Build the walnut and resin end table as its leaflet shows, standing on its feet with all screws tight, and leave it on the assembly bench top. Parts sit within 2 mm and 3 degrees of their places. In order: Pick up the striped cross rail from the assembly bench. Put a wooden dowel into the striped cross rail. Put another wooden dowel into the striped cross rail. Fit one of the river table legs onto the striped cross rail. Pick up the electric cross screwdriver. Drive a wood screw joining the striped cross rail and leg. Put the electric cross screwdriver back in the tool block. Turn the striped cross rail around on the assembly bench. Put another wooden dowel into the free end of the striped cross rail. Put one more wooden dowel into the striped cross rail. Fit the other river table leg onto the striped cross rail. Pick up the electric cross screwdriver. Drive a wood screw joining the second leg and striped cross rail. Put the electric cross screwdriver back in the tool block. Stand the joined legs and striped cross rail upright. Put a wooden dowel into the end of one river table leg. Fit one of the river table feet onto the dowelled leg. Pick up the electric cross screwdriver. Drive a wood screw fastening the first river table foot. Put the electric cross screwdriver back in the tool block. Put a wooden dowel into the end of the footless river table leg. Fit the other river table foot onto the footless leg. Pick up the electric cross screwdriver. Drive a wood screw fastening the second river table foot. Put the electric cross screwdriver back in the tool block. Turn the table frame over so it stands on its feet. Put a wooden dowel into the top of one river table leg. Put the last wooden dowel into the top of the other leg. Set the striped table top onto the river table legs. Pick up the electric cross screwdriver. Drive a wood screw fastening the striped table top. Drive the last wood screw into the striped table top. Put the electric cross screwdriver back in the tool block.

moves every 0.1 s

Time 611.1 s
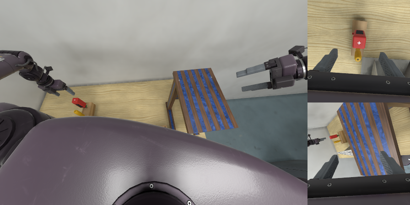C565 R587585313432571517569571482090e631537223 L352652337500600500600500508090e375549274

hold
hold
hold
hold
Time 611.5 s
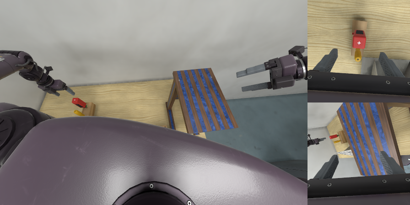C565 R587585313432571517569571482090e630537223 L352652337500600500600500508090e375549274

done
